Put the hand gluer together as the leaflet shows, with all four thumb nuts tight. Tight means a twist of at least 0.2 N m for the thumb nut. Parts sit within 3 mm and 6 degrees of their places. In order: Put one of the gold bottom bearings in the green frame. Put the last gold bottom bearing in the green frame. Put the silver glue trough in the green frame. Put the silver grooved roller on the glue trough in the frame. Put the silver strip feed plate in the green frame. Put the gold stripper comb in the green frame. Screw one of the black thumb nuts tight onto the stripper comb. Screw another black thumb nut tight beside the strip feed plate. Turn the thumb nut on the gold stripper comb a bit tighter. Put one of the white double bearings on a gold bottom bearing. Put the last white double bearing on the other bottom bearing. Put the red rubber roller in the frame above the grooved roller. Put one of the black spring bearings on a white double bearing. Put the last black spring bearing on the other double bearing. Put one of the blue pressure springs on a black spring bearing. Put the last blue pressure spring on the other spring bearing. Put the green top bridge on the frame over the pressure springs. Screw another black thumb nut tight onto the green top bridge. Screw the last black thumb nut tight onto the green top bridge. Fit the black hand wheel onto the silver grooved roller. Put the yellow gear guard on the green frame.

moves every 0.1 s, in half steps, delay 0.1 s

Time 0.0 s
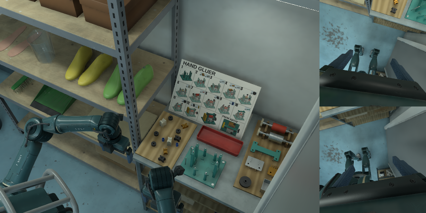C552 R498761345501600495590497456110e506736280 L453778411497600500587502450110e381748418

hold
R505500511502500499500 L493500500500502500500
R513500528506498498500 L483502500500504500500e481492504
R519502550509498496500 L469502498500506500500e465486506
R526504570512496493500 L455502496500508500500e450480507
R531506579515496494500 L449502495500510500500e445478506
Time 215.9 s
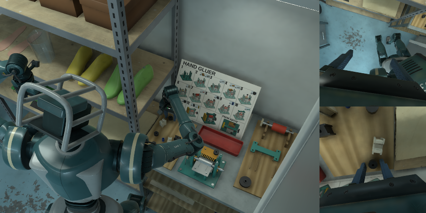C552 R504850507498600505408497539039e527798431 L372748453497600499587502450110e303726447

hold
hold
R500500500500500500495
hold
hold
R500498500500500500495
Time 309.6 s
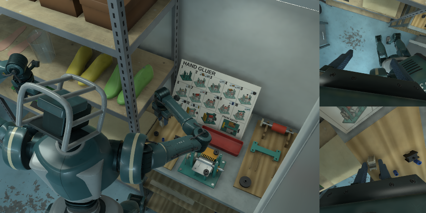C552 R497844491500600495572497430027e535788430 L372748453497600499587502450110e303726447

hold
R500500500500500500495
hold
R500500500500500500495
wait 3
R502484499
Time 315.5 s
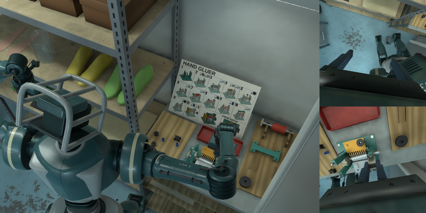C552 R561818422501600495589497455019e543734358 L372748453497600499587502450110e303726447

R500510500
R500510500
R500510500
R500512500
R500512500
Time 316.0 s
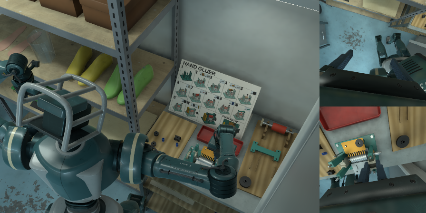C552 R561821422501600495589497455019e544734359 L372748453497600499587502450110e303726447

R498512501
R498512501
R500510500
R502510499
R500510500
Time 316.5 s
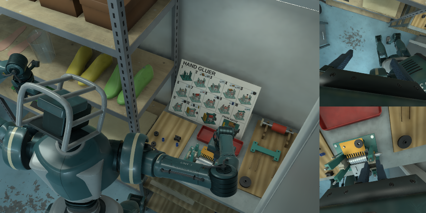C552 R560824422501600495589497455019e545735360 L372748453497600499587502450110e303726447

R500512500
R500512500
R500512500
R500510500
R500510500
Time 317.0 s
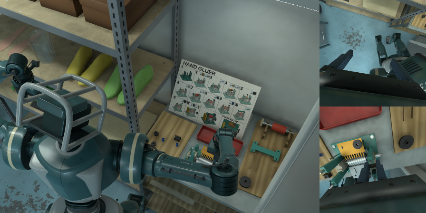C552 R560827422501600495589497455019e545736361 L372748453497600499587502450110e303726447

R500510500
R500512500
R500510500
R500508500
R500506500
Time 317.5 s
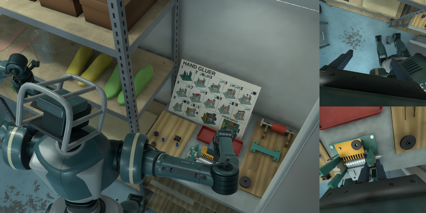C552 R560830422501600495589497455019e546736362 L372748453497600499587502450110e303726447

R500506500
R500508500
R500508500
R500506500
R500506500
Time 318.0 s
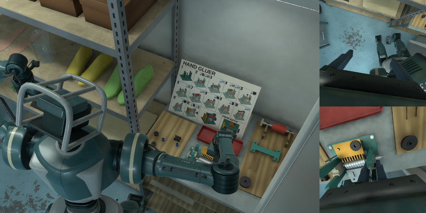C552 R561832422501600495589497455019e547737363 L372748453497600499587502450110e303726447

R500506500
R500506500
hold
R502504499
hold
hold
